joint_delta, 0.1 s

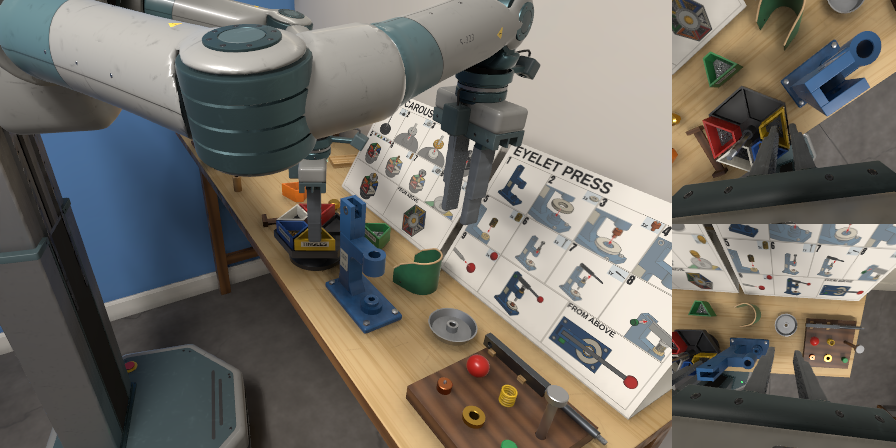R joints 81 54 -75 87 85 -97 22, 650 -421 257, 0 0 -100, 17 -99 0, 35. L joints 79 -10 -100 86 79 -82 84, 472 -200 108, 0 0 -100, -23 -97 -1, 21. Torso joints 847. Base. Camera 331 -933 574, 21 83 -52, 97 -24 1

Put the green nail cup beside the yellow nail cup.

R509501488500506505501500 L540505535523537467503500 B500500500
